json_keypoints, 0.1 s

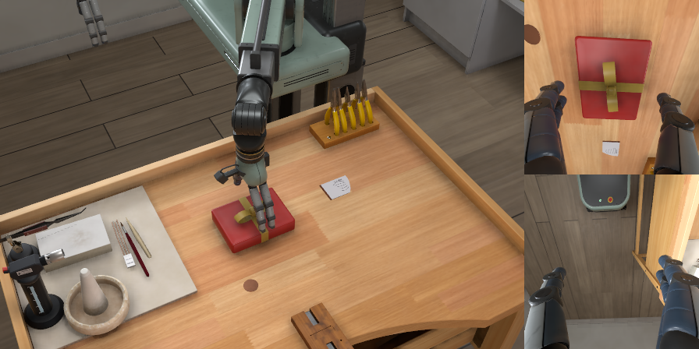R 481 48 283, 0 0 -100, 0 100 0, 126, tips 0 -75 146, 12 74 147, -12 74 147. L 312 590 81, 0 0 -100, 0 -100 0, 126, tips 0 75 145, 12 -74 147, -12 -74 147. Camera 733 1488 1191, -31 -62 -72, -89 45 -1
{"right": {"points": [480.7, 48.6, 402.8, 480.8, -24.6, 282.9, 480.8, 121.5, 282.7], "thumb": [0.0, -74.9, 145.6], "index": [11.5, 73.6, 146.8], "middle": [-11.5, 73.6, 146.8]}, "left": {"points": [312.0, 589.6, 201.2, 312.0, 516.5, 81.2, 312.0, 662.6, 81.2], "thumb": [0.0, 75.1, 145.4], "index": [11.5, -74.1, 146.5], "middle": [-11.5, -74.1, 146.5]}}

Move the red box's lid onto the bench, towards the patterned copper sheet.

{"right": {"points": [480.6, 48.7, 402.8, 480.7, -24.5, 282.9, 480.7, 121.6, 282.8]}, "left": {"points": [311.8, 590.2, 178.1, 311.8, 517.2, 58.1, 311.8, 663.3, 58.1]}}
